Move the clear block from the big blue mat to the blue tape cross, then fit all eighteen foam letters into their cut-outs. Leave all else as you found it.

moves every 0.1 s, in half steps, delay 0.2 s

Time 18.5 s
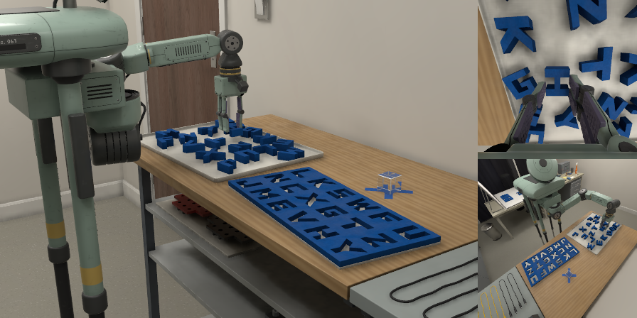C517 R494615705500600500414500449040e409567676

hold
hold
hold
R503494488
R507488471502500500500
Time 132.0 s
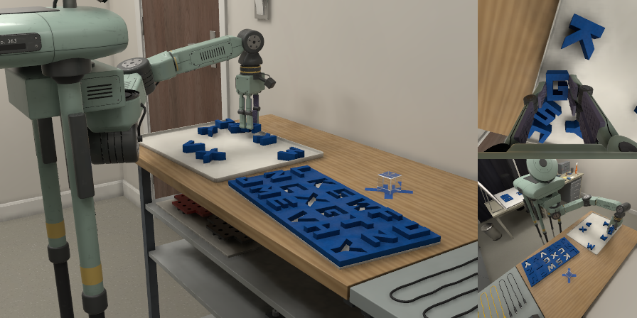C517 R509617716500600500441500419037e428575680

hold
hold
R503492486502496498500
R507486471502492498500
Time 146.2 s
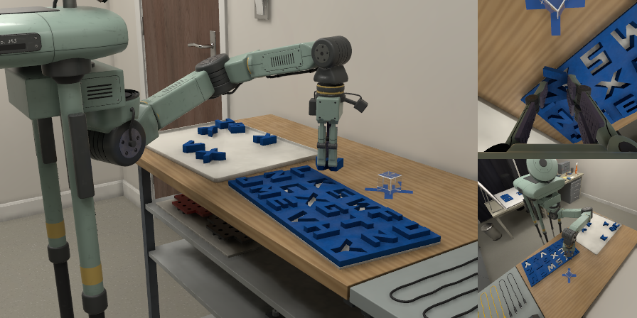C517 R553610597499600500467500406033e486571657

R534504383498568498500e556482416
R531506388498566498500
R528516404498558500500
R522524431498544500500
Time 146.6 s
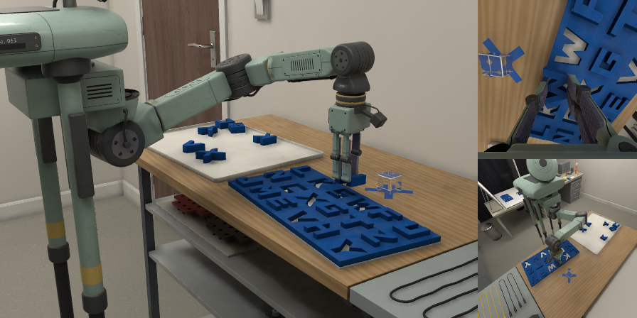C517 R560611572499600500425500434033e500568640

R510526463498526498500
R505524487
R500514500
hold
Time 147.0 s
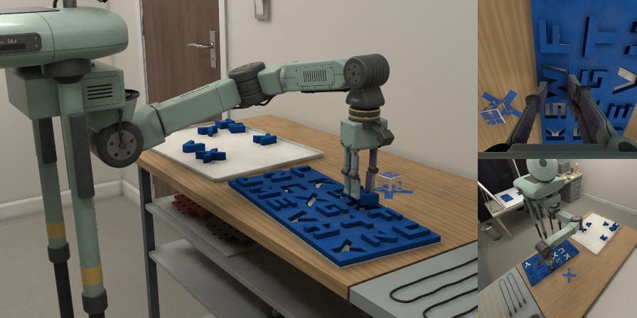C517 R564615559500600500409500458033e507571627

R500500500500500500500
hold
hold
R500502502
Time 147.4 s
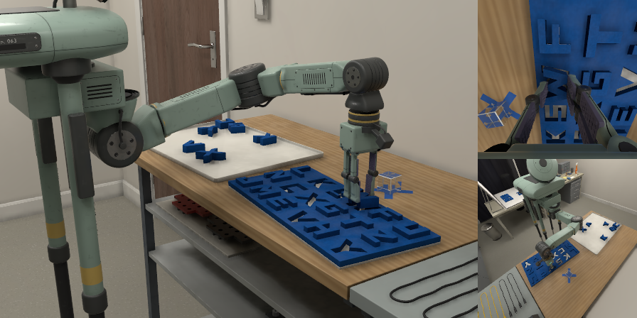C517 R564617559500600500409500458033e507572628

R500504502
hold
R500504500500502500509
R500502500
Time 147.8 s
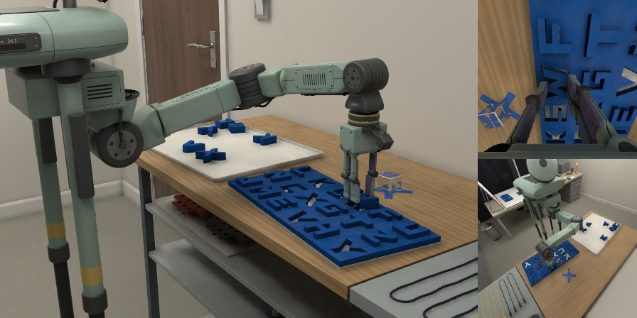C517 R564617559500600500409500458033e507572628

hold
hold
hold
hold
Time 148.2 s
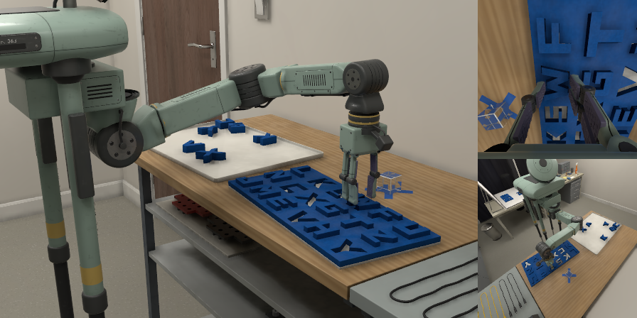C517 R564618559500600500409500459042e508573628

hold
hold
R500502500
R500502502
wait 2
R498500498
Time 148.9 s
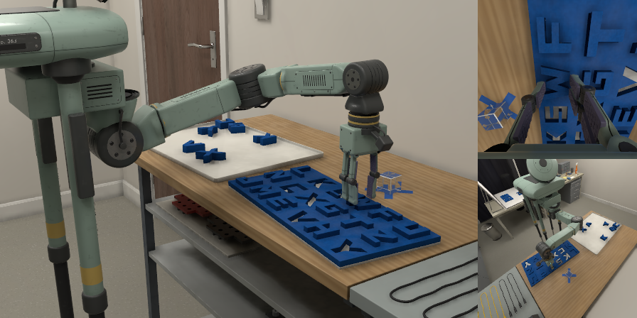C517 R564618559500600500409500459042e507573628

R499500496
R501502496
R504502499
R503502503
R501500504
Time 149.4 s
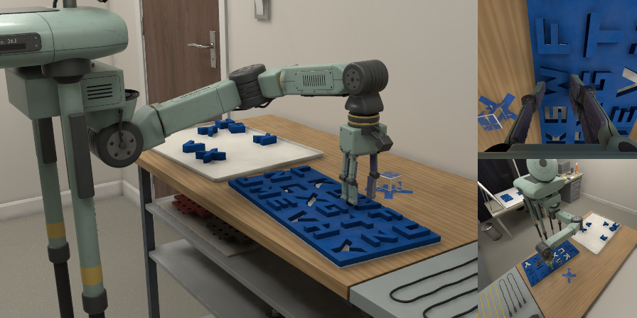C517 R564618559500600500409500459042e508573628

R497502503
R498506500
R500510498
R500510498
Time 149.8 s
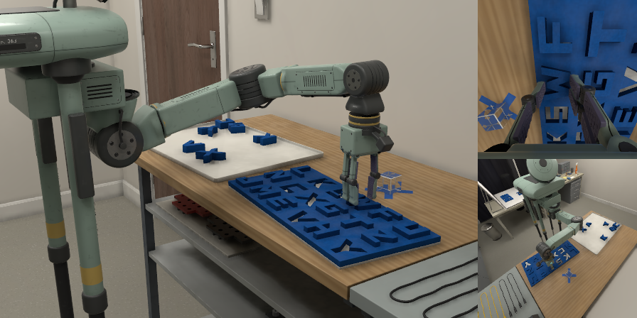C517 R564618560500600500409500459042e508573628

R500512500500500500509
R500512500
hold
hold
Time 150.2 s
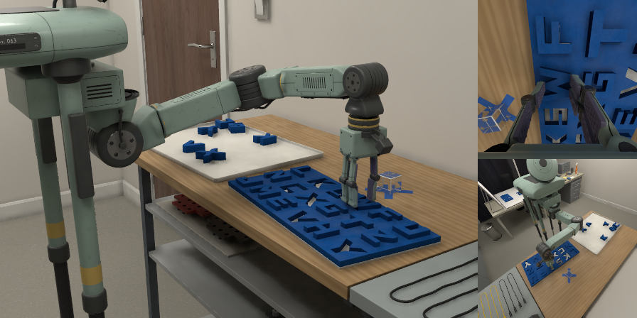C517 R564620559500600500409500459044e508574628

hold
hold
R500486500
R500472500
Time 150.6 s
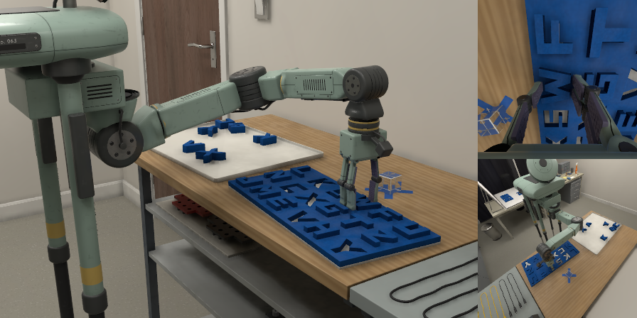C517 R564621559500600500409500459052e508574628

R496466507
R492468519500500500507
R484470544500502502500
R475472568
